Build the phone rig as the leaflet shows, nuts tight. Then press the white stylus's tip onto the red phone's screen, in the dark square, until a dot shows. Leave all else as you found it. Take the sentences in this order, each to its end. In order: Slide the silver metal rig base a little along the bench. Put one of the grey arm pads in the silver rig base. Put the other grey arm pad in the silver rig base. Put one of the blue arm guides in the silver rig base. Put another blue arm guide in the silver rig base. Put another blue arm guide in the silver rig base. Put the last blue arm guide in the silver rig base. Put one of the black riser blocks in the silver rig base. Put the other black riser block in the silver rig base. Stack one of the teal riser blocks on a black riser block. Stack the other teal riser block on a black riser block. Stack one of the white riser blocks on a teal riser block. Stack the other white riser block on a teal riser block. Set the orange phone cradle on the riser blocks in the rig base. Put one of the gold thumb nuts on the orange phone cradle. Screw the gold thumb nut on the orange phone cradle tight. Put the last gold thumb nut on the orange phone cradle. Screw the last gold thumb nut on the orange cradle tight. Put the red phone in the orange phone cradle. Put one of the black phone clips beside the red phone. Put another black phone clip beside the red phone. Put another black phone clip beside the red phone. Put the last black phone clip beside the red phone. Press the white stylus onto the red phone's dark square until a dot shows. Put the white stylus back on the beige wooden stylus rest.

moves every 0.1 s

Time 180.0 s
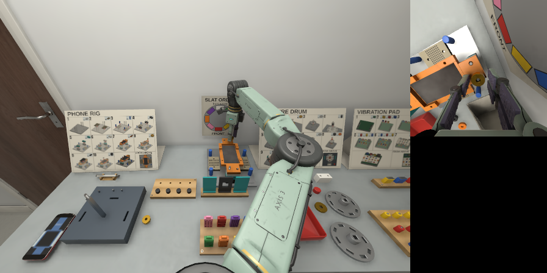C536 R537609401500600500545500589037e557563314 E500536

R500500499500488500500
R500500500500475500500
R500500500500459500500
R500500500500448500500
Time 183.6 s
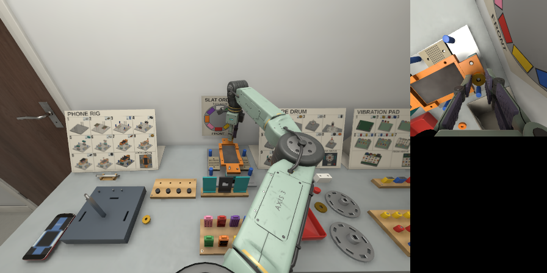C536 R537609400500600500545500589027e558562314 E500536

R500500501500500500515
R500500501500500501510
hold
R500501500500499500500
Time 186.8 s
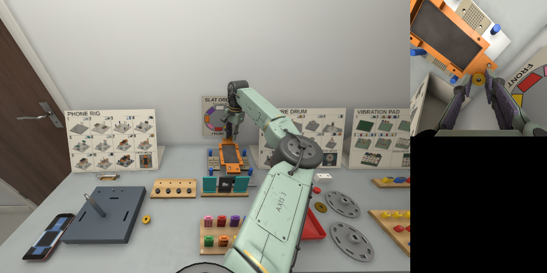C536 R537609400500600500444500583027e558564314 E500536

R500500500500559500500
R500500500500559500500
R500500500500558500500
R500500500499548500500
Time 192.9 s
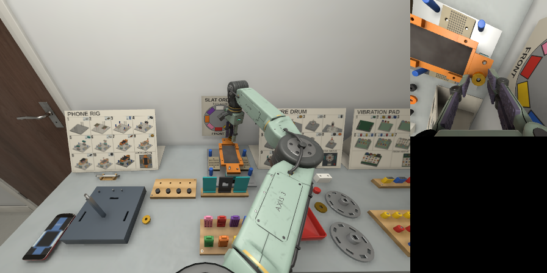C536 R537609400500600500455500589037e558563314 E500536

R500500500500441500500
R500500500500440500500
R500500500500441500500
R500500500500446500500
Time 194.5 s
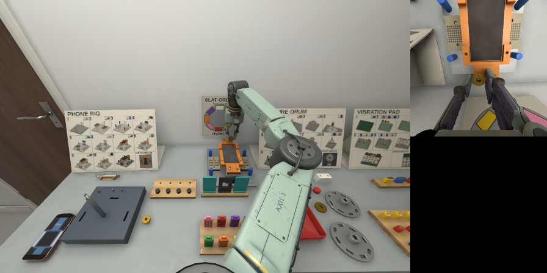C536 R537609400500600500400500509027e558565314 E500536

R500500500500547500500e500502501
R500500500500556500500
R500500500500559500500
R500500500500559500500
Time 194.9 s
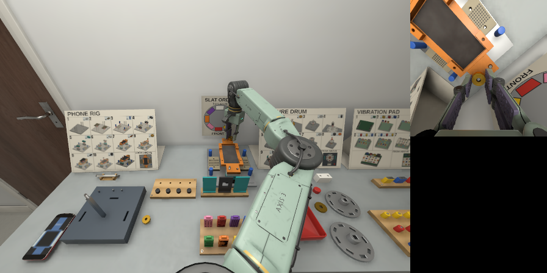C536 R537609400500600500435500576027e558565314 E500536

R500500500500559500500
R500500500500560500500
R500500501500560500500
R500500501500553500500
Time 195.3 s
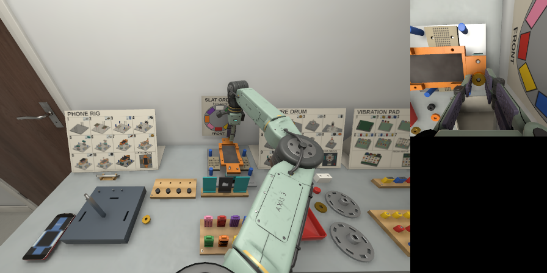C536 R537609400500600500514500599027e558564314 E500536

R500500501500541500500
R500500501500527500500
R500500501500513500500
hold
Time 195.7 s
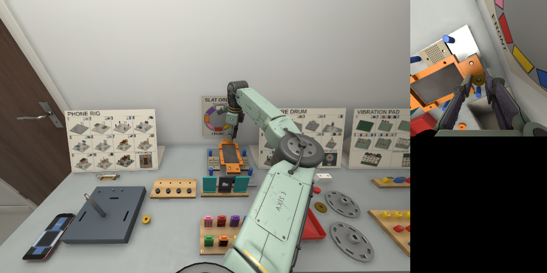C536 R537609400500600500545500590027e558563314 E500536

hold
R500500501500500500514
R500500501500500500510
hold
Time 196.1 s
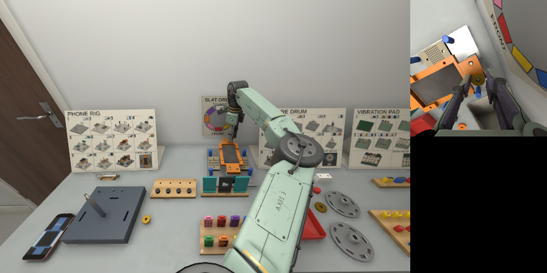C536 R537609401500600500545500589031e558563314 E500536

hold
R500500500500498500500
R500500500500488500500
R500500499500475500500
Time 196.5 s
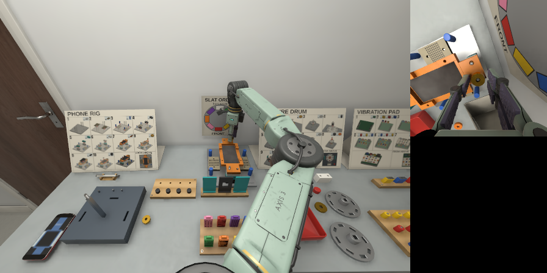C536 R536609401500600500535500594037e558563314 E500536

R500500499500460500500
R500500500500449500500
R500500500500442500500
R500500500500440500500
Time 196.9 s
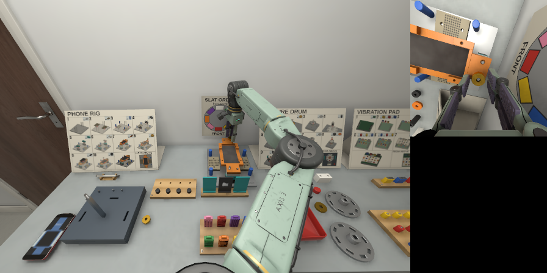C536 R537609400500600500464500593037e558564314 E500536

R500500500500440500500
R500500500500441500500
R500500500500441500500
R500500500500443499500
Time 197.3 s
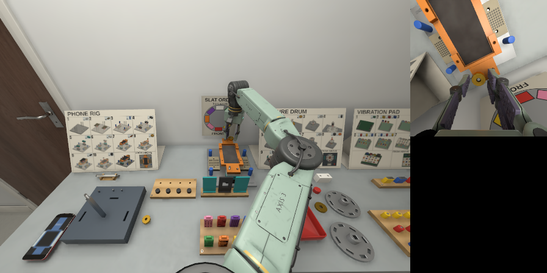C536 R537609400499600500407499536037e558565314 E500536

R500500500500452499500
R500500500500465500480
R500500500500481500500
R500500500500493500500
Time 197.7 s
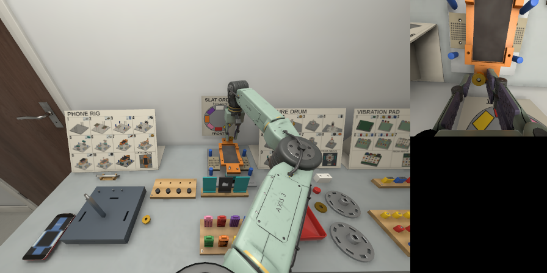C536 R537609400500600500400500494030e558565314 E500536

hold
hold
hold
hold
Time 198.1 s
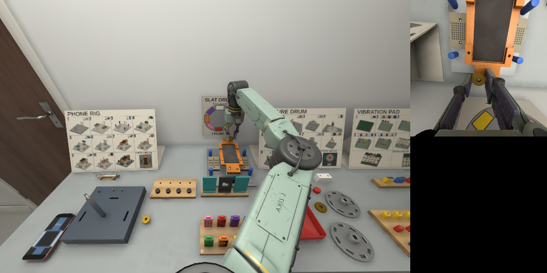C536 R537609400500600500400500494027e558565314 E500536

hold
R500500500500502500500
R500500500500512500500
R500500500500524500500
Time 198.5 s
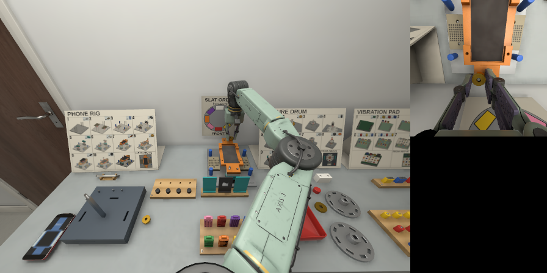C536 R537609400500600500400500505027e558565314 E500536

R500500500500540500500
R500500500500552500500
R500500500500557500500
R500501500500559500500
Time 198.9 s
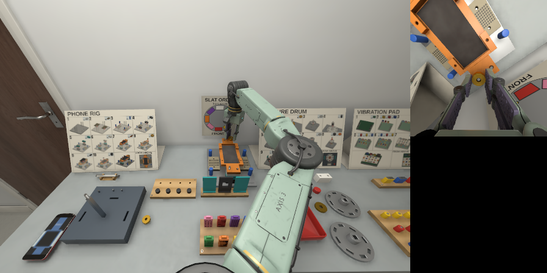C536 R537609400500600500428500569027e558564314 E500536

R500501500500559500500
R500501500500559500500
R500501501500559500500
R500500501500558500500
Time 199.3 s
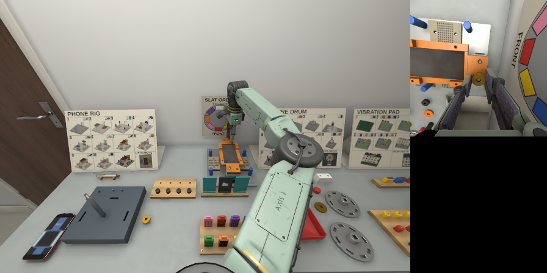C536 R537609400500600500503500600027e558563314 E500536

R500500501500548500500
R500500501500536500500
R500500501500519500500
hold
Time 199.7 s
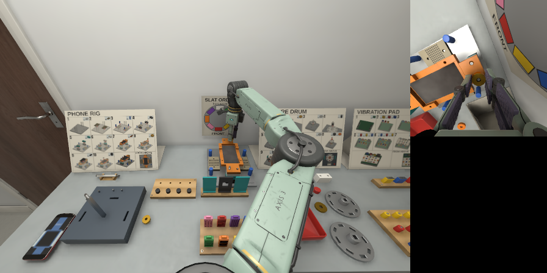C536 R536609400500600500544500590027e558562314 E500536

R500500501500501500500
hold
R500500501500500500515
R500500501500500500510
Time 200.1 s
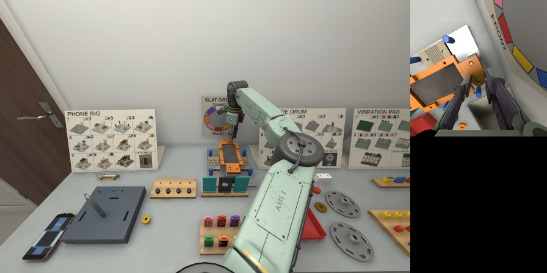C536 R537609401500600500545500589030e558562314 E500536

hold
hold
R500500500500497500500
R500501500500488500500
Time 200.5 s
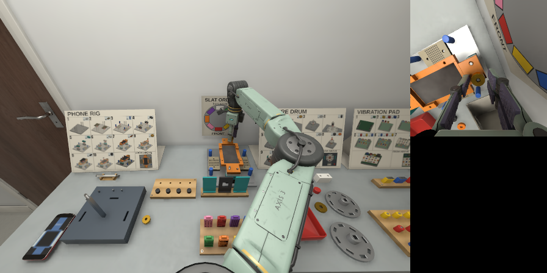C536 R536609401500600500542500591037e557562314 E500536

R500501500500476500500
R501500500500460500500
R501499500500448500500
R500499500500442500500
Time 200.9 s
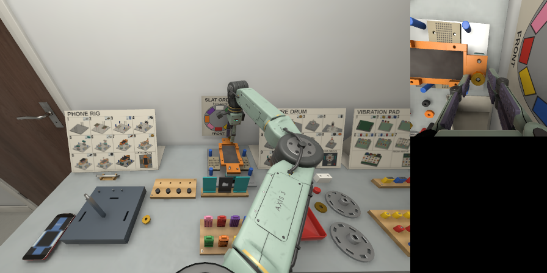C536 R537609401500600500485500599037e558563314 E500536

R499500500500441500500
R500500500500440500500
R500500500500442500500
R500500500500440500500
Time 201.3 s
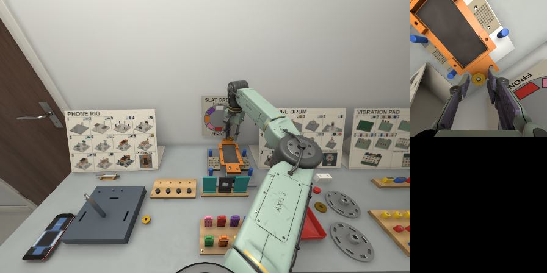C536 R537609401500600500417500555037e558564314 E500536

R500500500500442500500
R500500500500451500500
R500500500500466500480
R500500500500481500500
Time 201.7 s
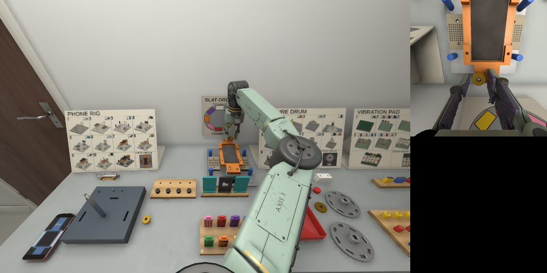C536 R537609400499600500400499496034e558565314 E500536

hold
hold
hold
hold
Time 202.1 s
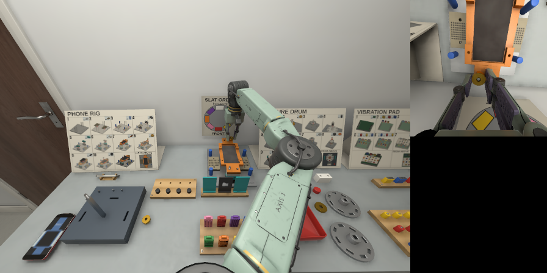C536 R537609400499600500400499494027e558565314 E500536

hold
hold
R500500500500502499500
R500500500500511499500
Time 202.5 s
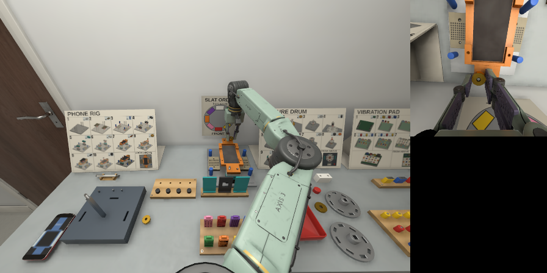C536 R537609400500600500400500496027e558565314 E500536

R500500500500524500500
R500500500500540500500e500502501
R500501500500552500500
R500500500500558500500
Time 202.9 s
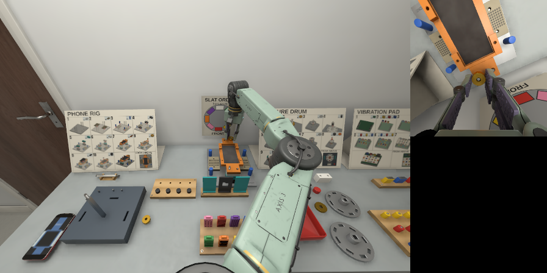C536 R537609401500600500415500553027e558565314 E500536

R500500500500559500500
R500500500500559500500
R499500500499560500500
R499500500499559500500
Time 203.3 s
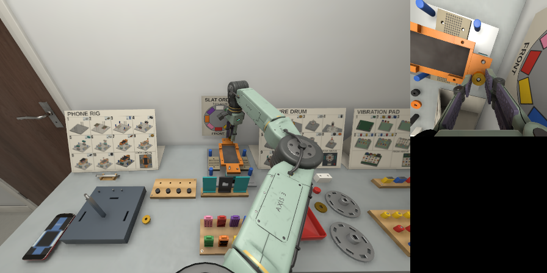C536 R537609400500600500483500599027e558564314 E500536

R499500500500558500500
R499500500500547500500
R499500500500536500500
R499500501500519500500
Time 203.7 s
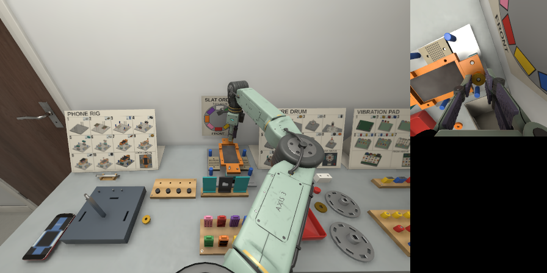C536 R537609400500600500543500590027e558563314 E500536

hold
hold
hold
R499500501500500500515
R499500501500500500510
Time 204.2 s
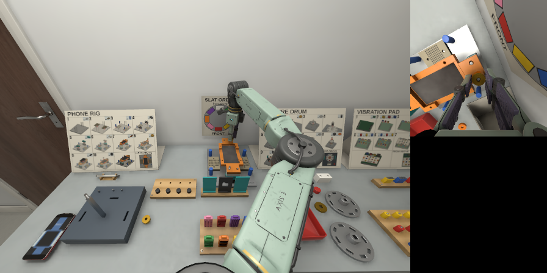C536 R537609400500600500545500589027e558563314 E500536

hold
hold
R501500499500493500500
R501500499500482500500
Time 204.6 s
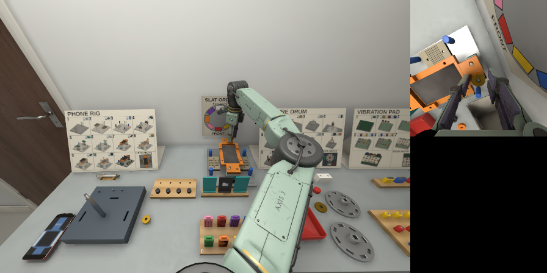C536 R536609401500600500542500591037e558563314 E500536

R500500500500468500500
R500500500500454500500
R500500500500445500500
R500500500500442500500
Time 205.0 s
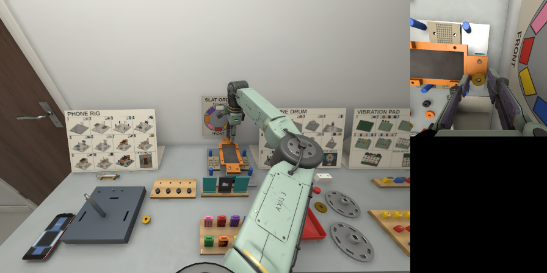C536 R537609400500600500485500599037e558564314 E500536

R500500500500440500500
R500501500500441500500
R500501500500441500500
R500500500500442500500
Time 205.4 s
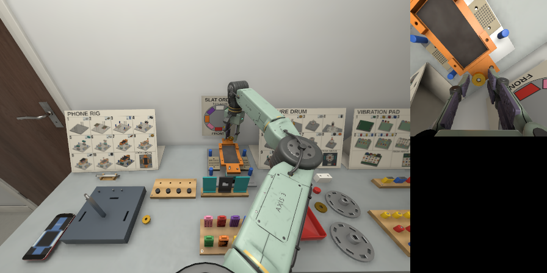C536 R537609400500600500416500554037e558565314 E500536

R500500500500447500500
R500500500500458500500
R500500500500473500480
R500500500500488499500
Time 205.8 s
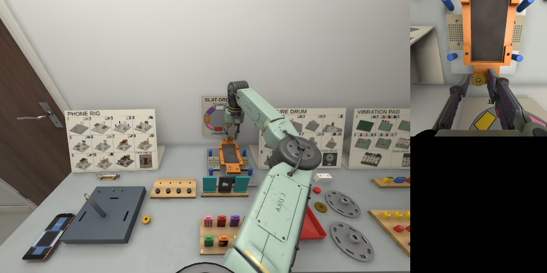C536 R536609400499600500400499497036e558565314 E500536

hold
hold
hold
hold
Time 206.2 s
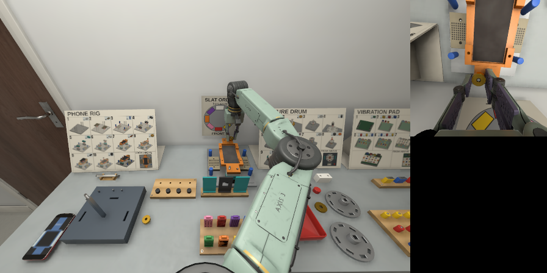C536 R536609400500600500400500494027e558565314 E500536

hold
hold
R500499500500506500500
R500499500500517500500
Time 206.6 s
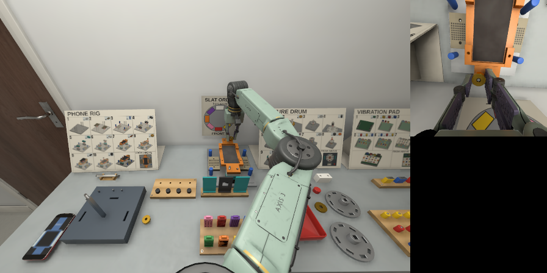C536 R536609400500600500400500496027e558565314 E500536

R500499500500532500500
R500500500500547500500
R500500500500555500500
R500500500500559500500
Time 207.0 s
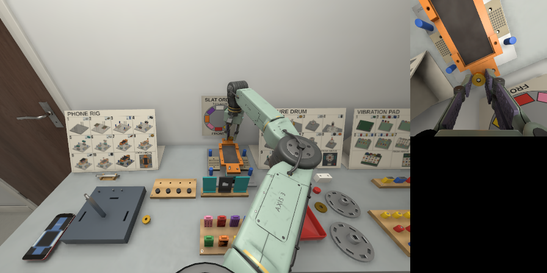C536 R536609400500600500415500552027e558565314 E500536

R500500500500560500500
R500500500500559500500
R500500500500559500500
R500500500500559500500e501502499
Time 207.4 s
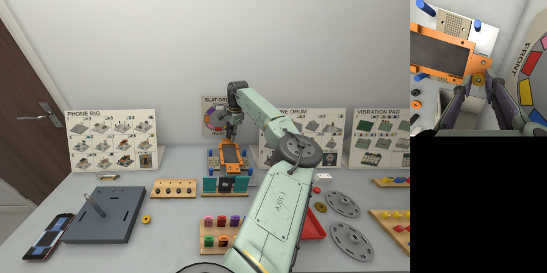C536 R536609400500600500482500598027e558563314 E500536

R500500500500554500500
R500500500500542500500
R500500500500528500500
hold
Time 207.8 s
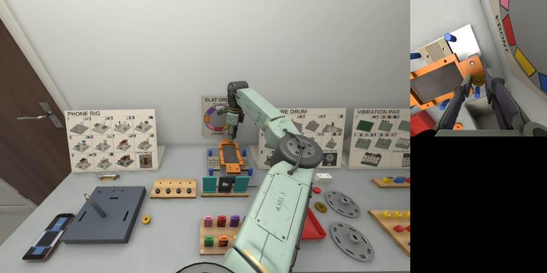C536 R536609400500600500542500591027e558564314 E500536

R500500500500503500500
hold
hold
R500500500500500500514
R500500500500500500510
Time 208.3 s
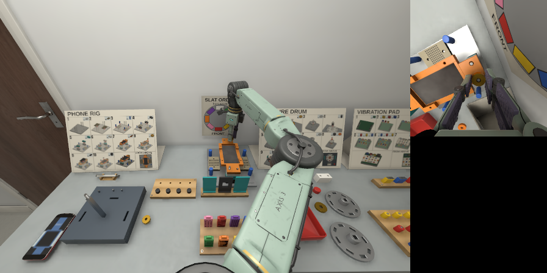C536 R536609400500600500545500590027e558564314 E500536

hold
hold
R500500500500494500500
R500500500500483500500
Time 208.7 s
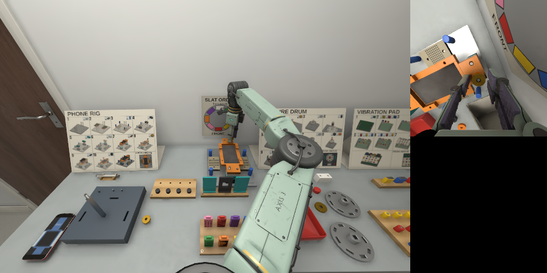C536 R536609400500600500544500590037e558564314 E500536

R500500500500468500500
R500500500500453500500
R500500500500444500500
R500500500500440500500
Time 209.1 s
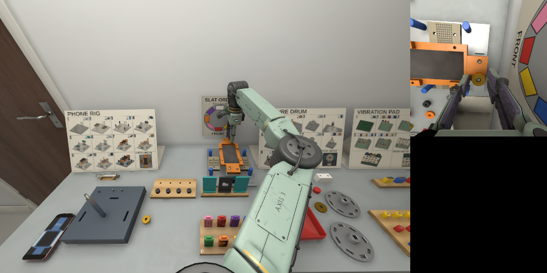C536 R537609400500600500485500599037e558564314 E500536

R500500500500440500500
R500499500500441500500
R500499500500440500500
R500500500500441500500
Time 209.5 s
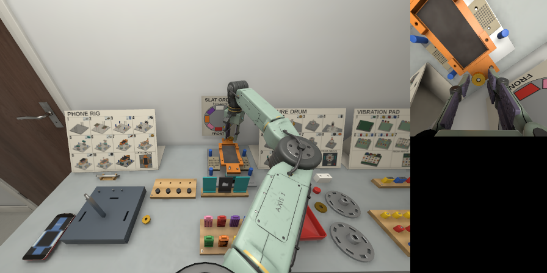C536 R536609400500600500422500563037e558565314 E500536

R500501500500447500500
R500500500500459500500
R500500500500474500480
R500500500500487500500
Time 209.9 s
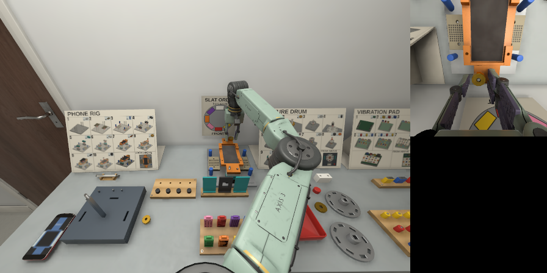C536 R537609400500600500400500500037e558566314 E500536

hold
hold
hold
hold
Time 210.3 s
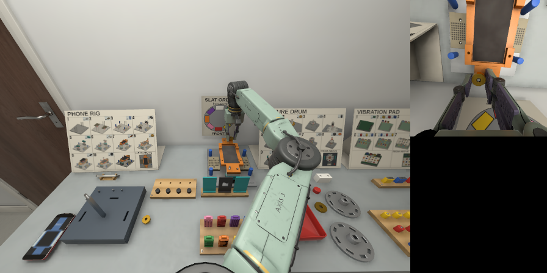C536 R537609400500600500400500494027e558566314 E500536

hold
hold
R500500500500506500500
R500500500500517500500
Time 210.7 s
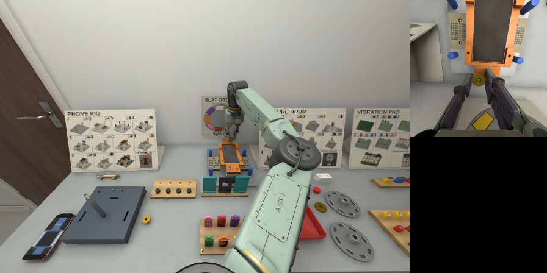C536 R537609400500600500400500496027e558566314 E500536

R500500500500532500500
R500500500500547500500
R500500500500556500500
R500500500500558500500
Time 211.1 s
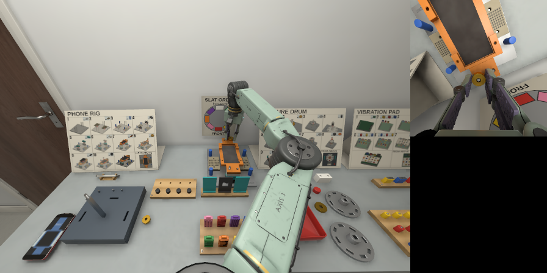C536 R536609400500600500415500553027e558565314 E500536

R500500500500559500500
R500500500500560500500
R500500500500559500500
R500500500500560500500
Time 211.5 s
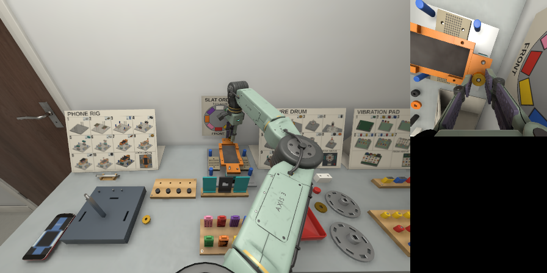C536 R536610400500600500483500598027e558564314 E500536

R500500500500553500500
R500500500500542500500
R500500500500527500500
R500500500500512500500
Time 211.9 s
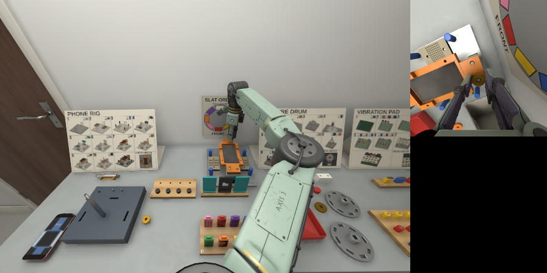C536 R536610400500600500542500591027e558563314 E500536

hold
hold
R500500500500500500515
R500500500500500500510
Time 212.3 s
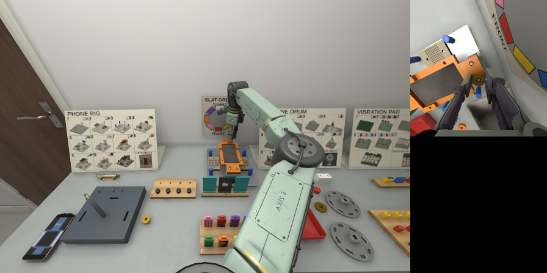C536 R536610400500600500544500590027e558563314 E500536

hold
hold
R500500500500499500500
R500500500500490500500
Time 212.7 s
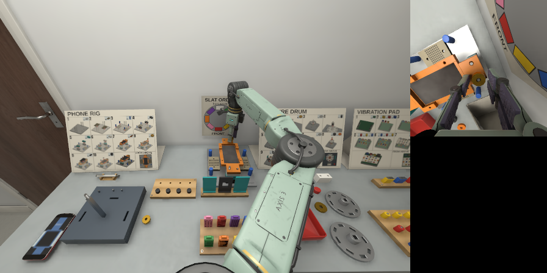C536 R537610400500600500543500590037e558563314 E500536

R500500500500477500500
R500500500500462500500
R500500500500451500500
R500500500500446500500
